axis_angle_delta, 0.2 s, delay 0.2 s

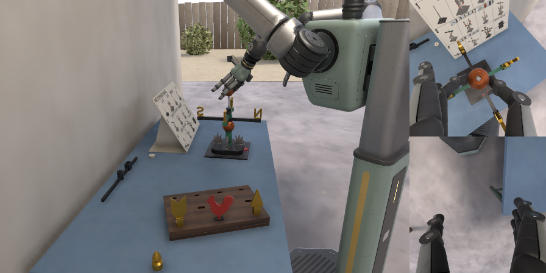R 459 -372 273, 0 0 -100, 76 65 0, 126, tips 0 -75 145, 23 74 147, 0 74 147, -23 74 147. L 528 76 293, 57 10 -82, 10 -99 -6, 33, tips 0 27 144, 23 -88 141, 0 -23 146, -23 -79 145. Base. Camera -440 1050 609, 71 -60 -36, -65 -76 -2

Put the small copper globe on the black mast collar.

right position: 0.0 0.0 0.0; middle: 0.0 0.0 0.0; ring: 0.0 0.0 0.0
left position: -0.1 0.0 -1.0; gripper: 1.8; thumb: 0.0 -1.7 -0.6; index: 0.0 -0.2 -0.1; middle: 0.0 2.6 -1.0; ring: 0.0 0.0 0.0
base: 0.0 0.0 0.0
